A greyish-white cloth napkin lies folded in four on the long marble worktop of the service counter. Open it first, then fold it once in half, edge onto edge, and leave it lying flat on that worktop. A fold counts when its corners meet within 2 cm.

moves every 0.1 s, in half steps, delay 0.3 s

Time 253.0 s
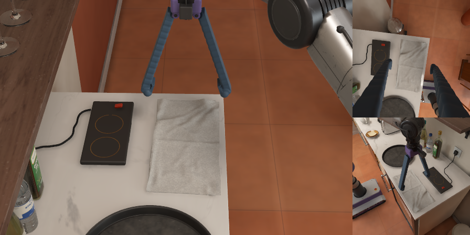C542 R506760564500600501600500498190e563639472

hold
hold
hold
hold
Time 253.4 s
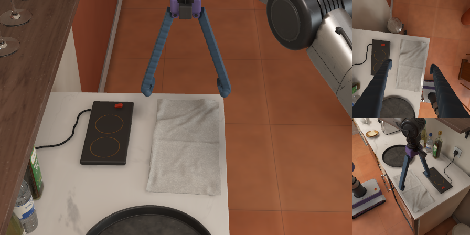C542 R506760564500600501600500498190e562640472

hold
hold
hold
hold
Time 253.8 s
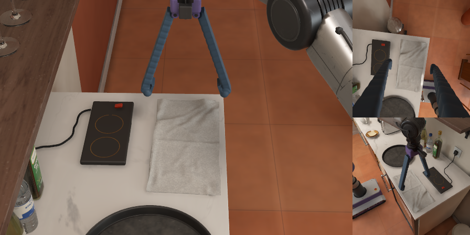C542 R506760564500600501600500498190e562640472

hold
